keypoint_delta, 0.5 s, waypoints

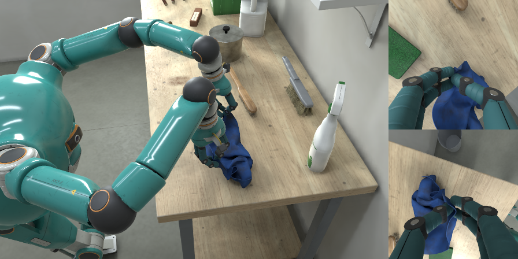R 31 707 582, 15 99 2, -86 14 -49, 0, tips 0 -7 146, 12 4 148, -12 4 148. L 70 719 779, 24 97 3, 83 -18 -53, 0, tips 0 5 143, 12 -7 145, -12 -7 145. Camera 1743, -2 71 70, 100 3 0

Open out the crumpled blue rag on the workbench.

R548407490544486502534495508t500516492i500487494m500486493 L500405505554475515552486500t500493497i500506498m500507498
